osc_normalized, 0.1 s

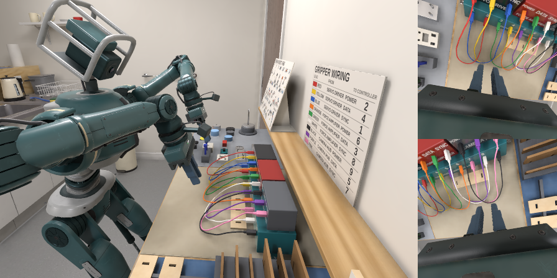R 404 -214 182, 34 14 -93, -1 -99 -15, 18. L 407 77 183, 35 -15 -92, -1 -99 16, 18. Base. Camera 492 -765 506, -9 93 -36, 100 9 -1

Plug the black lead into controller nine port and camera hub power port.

[-0.003, 0.001, -0.001, 0.000, 0.000, 0.000, 0.68, -0.003, 0.005, 0.000, 0.000, 0.000, 0.000, 0.68, 0.000, 0.000, 0.000]
